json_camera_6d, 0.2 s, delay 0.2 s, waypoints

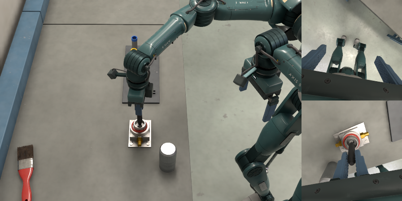R -37 28 1381, 2 66 75, 15 -74 65, 16. L 284 3 1155, 0 66 75, -38 -69 61, 110. Camera 1191, 0 -66 -75
{"right": {"position": [-0.037, 0.028, 1.381], "rotation": [-0.989, -0.101, 0.109, 0.148, -0.744, 0.651], "gripper": 0.016}, "left": {"position": [0.284, 0.003, 1.155], "rotation": [-0.923, 0.288, -0.255, -0.385, -0.692, 0.611], "gripper": 0.110}}

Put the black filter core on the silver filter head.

{"right": {"position": [-0.037, 0.039, 1.395], "rotation": [-0.990, -0.103, 0.100, 0.143, -0.748, 0.648], "gripper": 0.013}, "left": {"position": [0.284, 0.003, 1.155], "rotation": [-0.923, 0.288, -0.255, -0.384, -0.692, 0.611], "gripper": 0.110}}
